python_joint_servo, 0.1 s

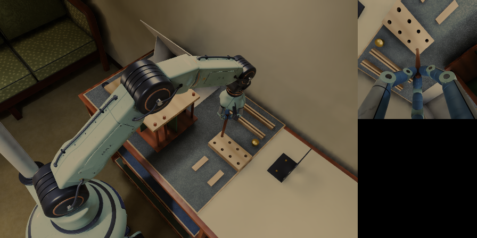R joints 10 43 70 1 62 -115, 611 -102 1019, 0 0 -100, -27 96 0, 7, tips 0 -10 147, 10 6 147, -10 6 147. Torso joints 322. Base. Camera 62 -398 1876, 38 40 -83, 73 -69 0
arm.servo_j([0.167, 0.754, 1.230, 0.013, 1.088, -2.015])
arm.gripper.move(0.007)
arm.move_thumb(0.000, -0.010, 0.147)
arm.move_index(0.010, 0.006, 0.147)
arm.move_middle(-0.010, 0.006, 0.147)
torso.move(0.322)
base.move(0.000, 0.000, 0.000)

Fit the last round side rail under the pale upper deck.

arm.servo_j([0.162, 0.718, 1.200, 0.013, 1.154, -2.009])
arm.gripper.move(0.000)
arm.move_thumb(0.000, -0.003, 0.144)
arm.move_index(-0.004, -0.001, 0.139)
arm.move_middle(0.003, 0.000, 0.140)
